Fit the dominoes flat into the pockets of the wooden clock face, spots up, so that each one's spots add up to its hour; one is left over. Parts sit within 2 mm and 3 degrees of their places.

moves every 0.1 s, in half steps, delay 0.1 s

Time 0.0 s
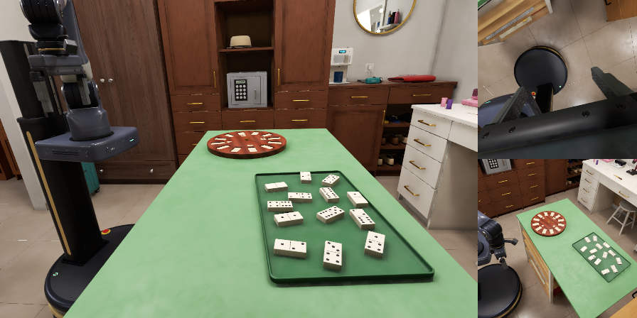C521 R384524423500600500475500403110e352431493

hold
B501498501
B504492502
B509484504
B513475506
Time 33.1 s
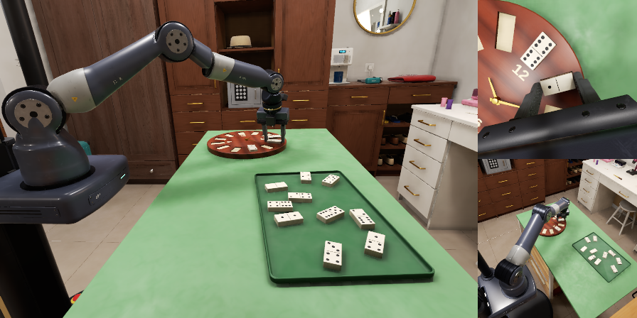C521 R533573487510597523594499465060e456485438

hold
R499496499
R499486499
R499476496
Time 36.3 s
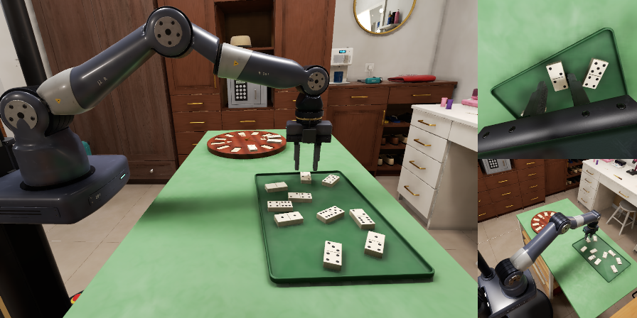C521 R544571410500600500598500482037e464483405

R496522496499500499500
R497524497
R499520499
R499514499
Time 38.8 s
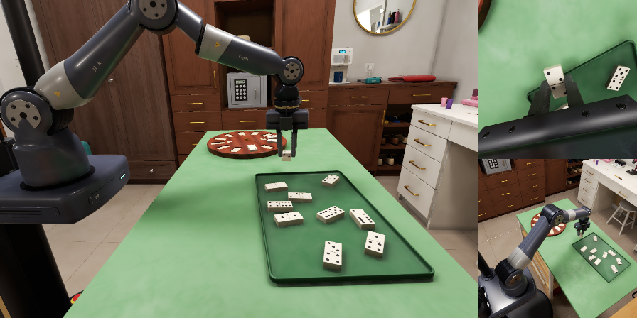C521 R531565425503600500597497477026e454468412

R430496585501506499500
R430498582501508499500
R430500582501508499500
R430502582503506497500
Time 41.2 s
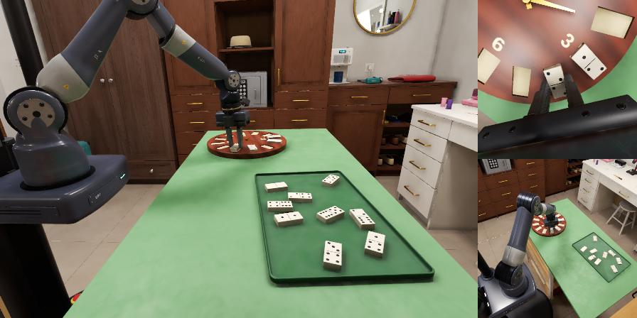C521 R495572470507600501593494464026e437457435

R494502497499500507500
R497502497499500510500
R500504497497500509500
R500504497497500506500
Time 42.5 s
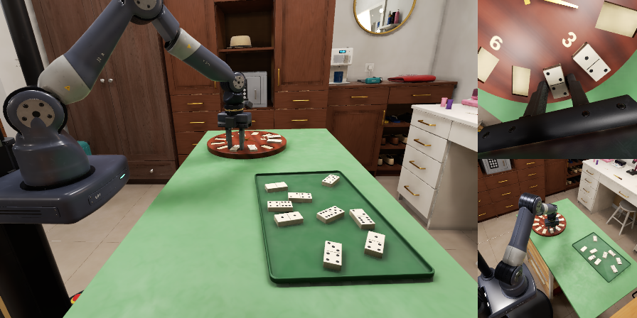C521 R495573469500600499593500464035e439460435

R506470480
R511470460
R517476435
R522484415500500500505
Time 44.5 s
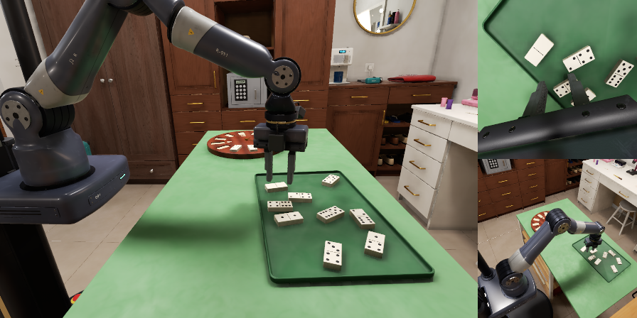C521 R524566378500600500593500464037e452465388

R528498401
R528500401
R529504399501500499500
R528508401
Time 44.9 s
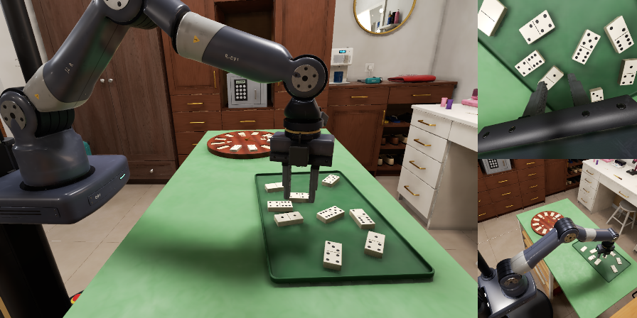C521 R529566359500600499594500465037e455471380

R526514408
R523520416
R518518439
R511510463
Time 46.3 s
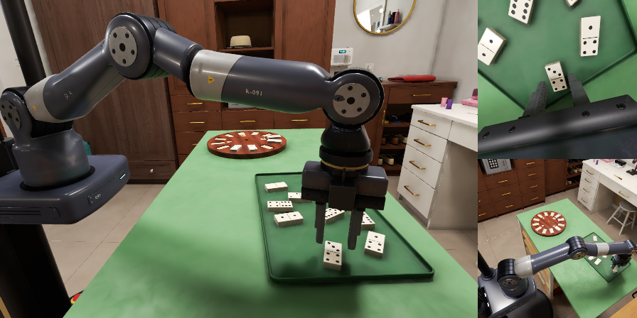C521 R537571334500600500594500465037e461492366

R494510500
R494522500499500501500
R494524500
R497520500
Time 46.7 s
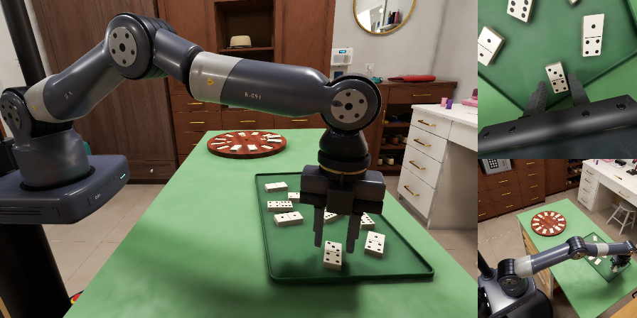C521 R536573334500600500594500465037e461492366

R497514500
R500508500
hold
hold
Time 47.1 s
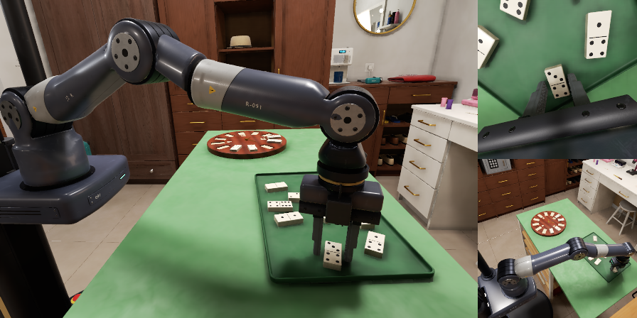C521 R536577334500600500594500465037e461494366

R497498500500502500485
hold
hold
hold
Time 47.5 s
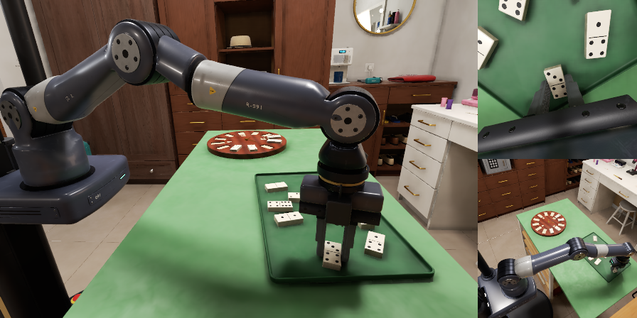C521 R536577334499600500593500464026e461494366

hold
R499498501500498500494
hold
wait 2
R497484500
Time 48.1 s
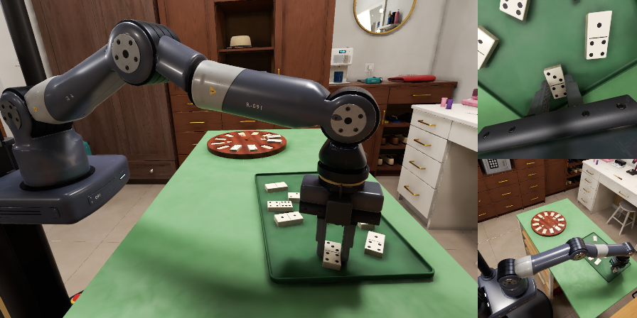C521 R536577334499600500594501465026e461494366

R497468503500502500500
R492452520500506500500
R483448543501510501500
R476454567501516501500
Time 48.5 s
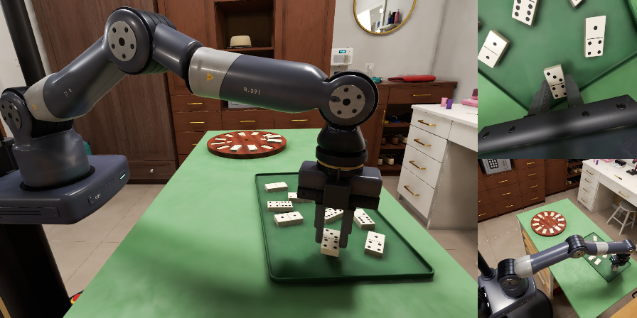C521 R535570337499600500592501462026e460490367

R469472585501522501500
R467484596501524501500
R464490602501526501500
R464496602501526501500
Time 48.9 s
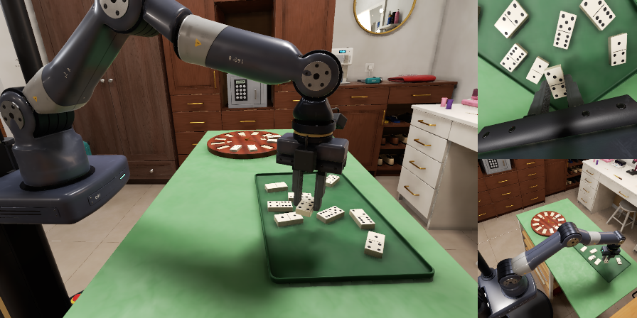C521 R529564356499600500585501447026e455474377

R465498603501526501500
R465498603501528501500
R464498602503528500500
R462498601503526500500
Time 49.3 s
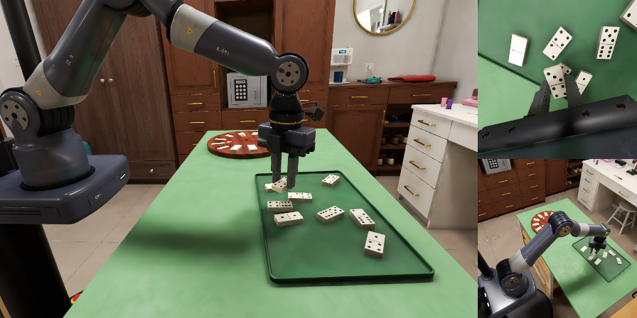C521 R522564378499600501572502431026e451463388

R464498602503526500500
R465498603503526500500
R464498602501526501500
R462498603500528500500
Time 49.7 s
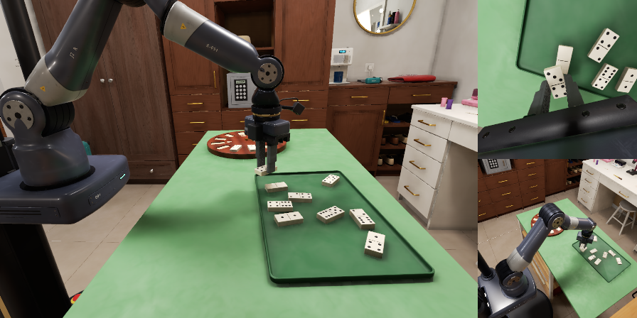C521 R514564400499600503557503418026e446457398

R464498602501528499500
R465498601503526500500
R465498601503526500500
R465498601503526500500
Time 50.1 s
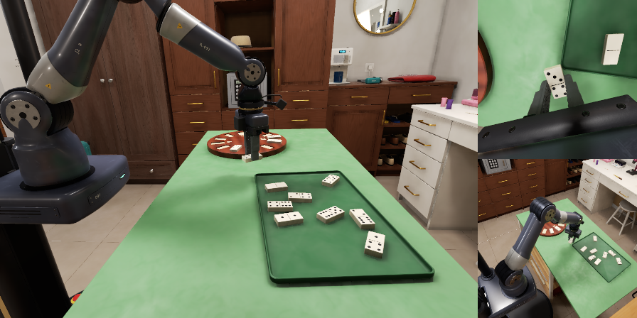C521 R507564423500600503539503408026e441453409

R465498601503526500500
R464498599503526500500
R464498599501526499500
R464498602501528499500
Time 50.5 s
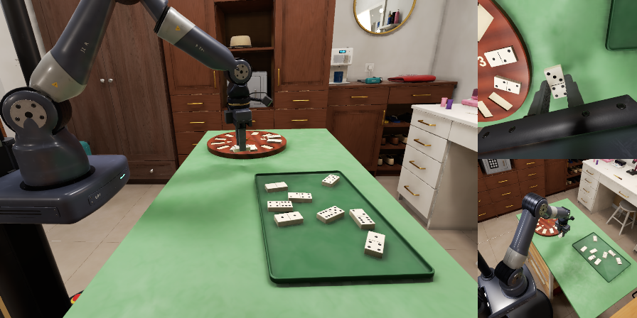C521 R499564445501600504520504402026e437451419

R465498601501528499500
R465498601503526500500
R465498601503526500500
R464498602503528500500
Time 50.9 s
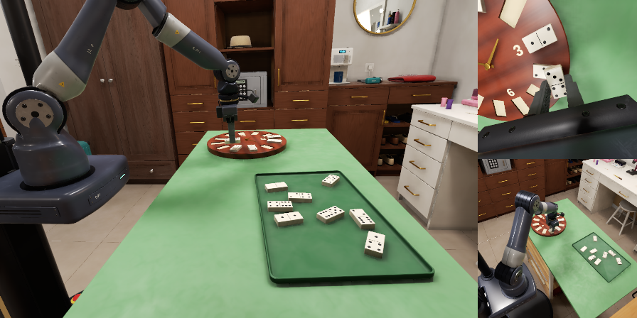C521 R492564468503600505500505400026e433452429

R464500602501526499500
R465502601501526499500
R467506599501526499500
R468512592501526499500
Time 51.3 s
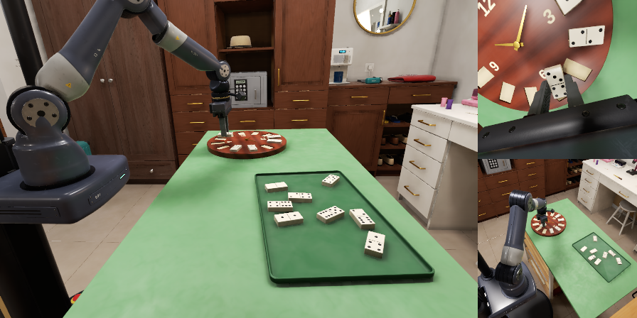C521 R483565493505600504478505403026e429457444

R471516581501522499500
R479514561503516500500
R486508540503510500500
R492502517
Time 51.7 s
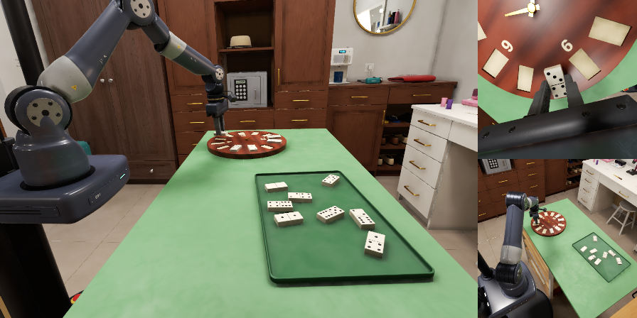C521 R479568506506600504466506406026e428461451

R496498504500502500500
hold
hold
hold
hold
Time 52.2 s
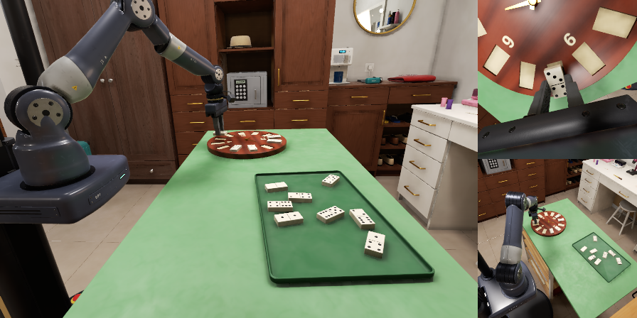C521 R478568508506600504465506407026e428462452

hold
R499498496
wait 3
R500508500501500499500
R501518501
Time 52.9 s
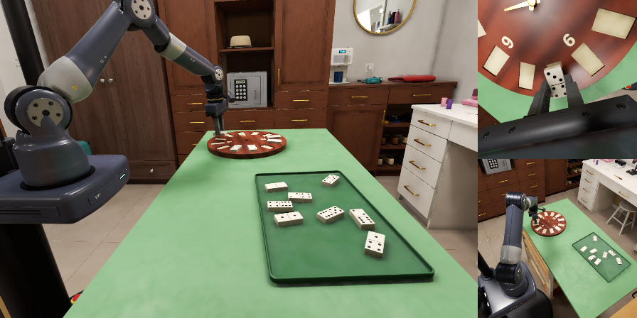C521 R478569507506600504465506407026e428462452

R500520500
R499514499
R496506496
R493502496497500503500
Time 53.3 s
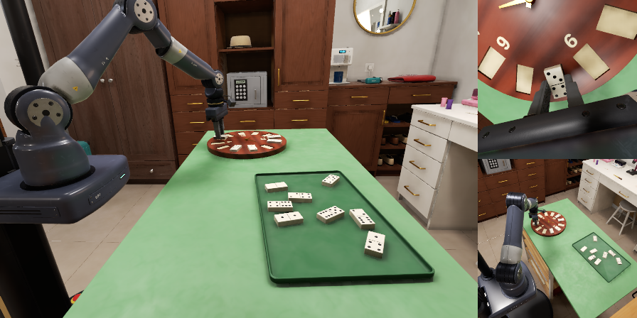C521 R479572507506600504465506407026e429464453

R494500497494500506500
R497502497494500509500
R499504499496500507500
R501504499497500506500
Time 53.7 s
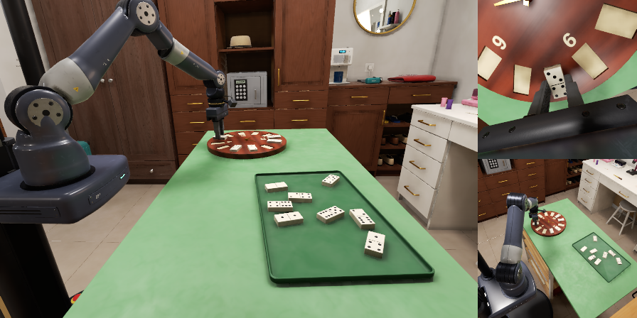C521 R478573507502600501465501406026e430466454

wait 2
R499500499
hold
R499500499500500500514
R499500499500500500509
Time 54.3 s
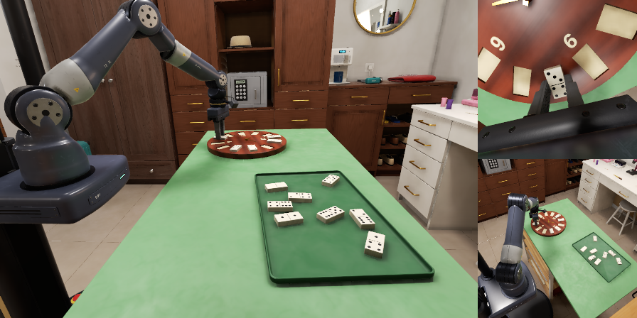C521 R478573507500600500465500406026e431467455

hold
hold
R499496499
R499486499
R500476494
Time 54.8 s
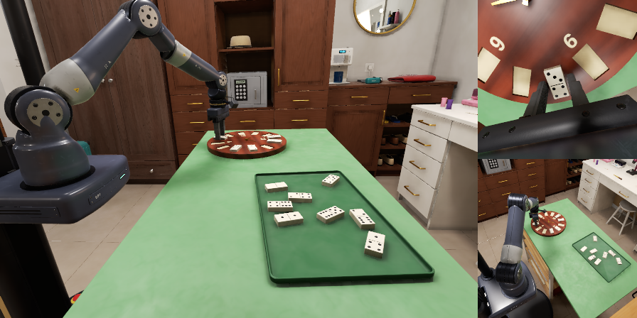C521 R478574507500600500465500406035e431467455

R507470479501498499500
R518470459
R528476435500496500500
R535484416500496500505
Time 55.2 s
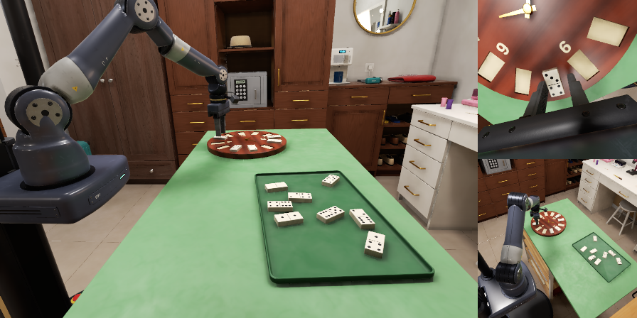C521 R480568503501600501466501406035e430463451

R539490406500496500500
R540494399500494500500
R543496396500494500497
R543498396499494499500
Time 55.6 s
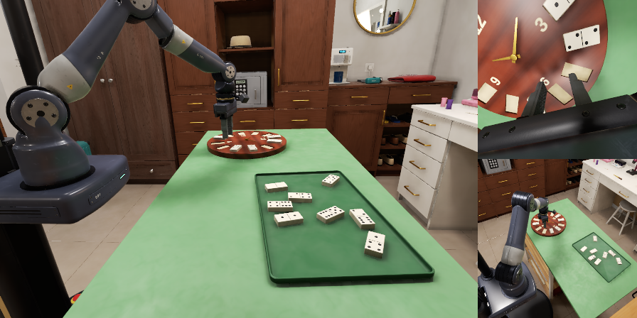C521 R489566484501600501469501405040e433458441

R543498399
R542498398500496500500
R543498396500494500500
R542500398497494500500
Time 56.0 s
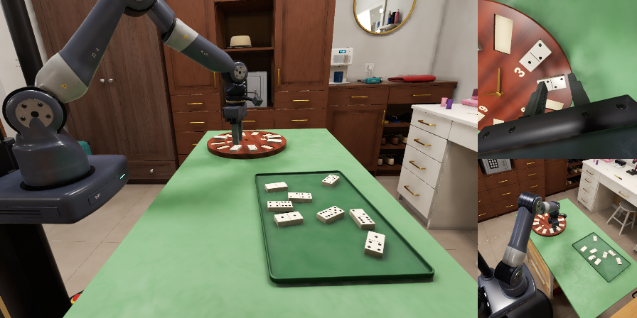C521 R499566462501600501473501404037e438456430

R542498401497494500500
R543498399500494500500
R543498396
R542498398499496499500
